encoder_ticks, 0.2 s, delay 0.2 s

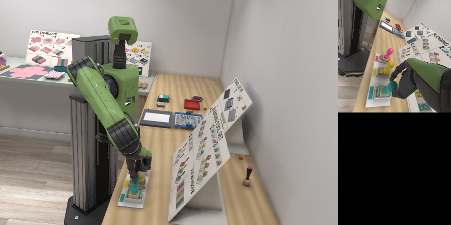R joints -43 138 69 79 58, 494 -388 101, 1 -4 -100, -9 99 -4, 8, tips 4 30 124, 26 61 125, 7 44 72, -10 41 64. Torso joints 513. Base. Camera 990 -1017 675, -49 78 -39, 82 56 10
1561,3620,2832,2951,2711,8,4,30,124,26,61,125,7,44,72,-10,41,64,513,0,0,2048

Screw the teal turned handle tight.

1561,3620,2832,2950,2711,0,19,40,120,18,52,121,7,44,71,-10,41,64,513,0,0,2048
